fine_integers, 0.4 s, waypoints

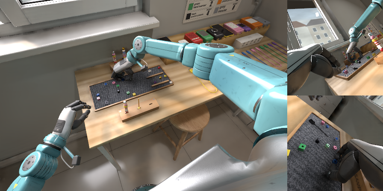R 642 -183 2, 1 0 -100, 47 88 0, 10, tips 18 29 106, 18 64 108, 6 43 74. L 519 21 55, 50 -64 -59, -54 30 -79, 2, tips 15 -38 124, 21 -55 125, 4 -56 125. Base. Camera 165 -36 525, 52 -29 -80, -49 -87 0
64171,-18349,174,7560,30399,-20,972,1782,2913,10650,1765,6436,10822,613,4335,7418,51925,2143,5502,-11552,23784,-13195,243,1476,-3805,12420,2103,-5532,12534,424,-5563,12536,0,0,0

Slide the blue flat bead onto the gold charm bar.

64175,-18345,171,7529,30394,-35,141,1782,3413,10650,1877,5709,10827,606,4350,7366,51929,2147,5500,-11552,23784,-13194,234,1464,-3850,12425,2101,-5611,12479,425,-5501,12488,0,58,-4
